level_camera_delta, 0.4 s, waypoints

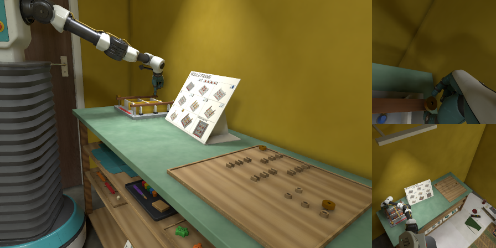R -195 250 1635, 0 100 0, -9 0 100, 20, tips 15 22 124, 15 71 125, 7 44 74, -10 40 66, -22 39 59. Base. Camera 1126, 1 27 96, 100 -5 0

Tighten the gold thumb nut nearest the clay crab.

R500500501500474500501t500500500i500500500m500500500r500500500l500500500 B500500500
